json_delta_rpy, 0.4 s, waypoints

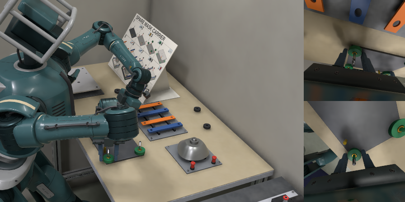R 279 20 22, 1 0 -100, 98 17 1, 42. L 284 255 26, -37 -22 -90, 52 -86 0, 43. Base. Camera 462 -1233 1002, -3 86 -50, 100 7 6

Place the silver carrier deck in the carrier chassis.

{"right": {"position": {"x": 2.2, "y": 1.0, "z": 38.5}, "rotation": {"roll": 0.0, "pitch": -0.1, "yaw": -0.1}, "grip": 0.55}, "left": {"position": {"x": 29.3, "y": 3.8, "z": 35.8}, "rotation": {"roll": 0.6, "pitch": -0.7, "yaw": 3.0}, "grip": 0.55}}
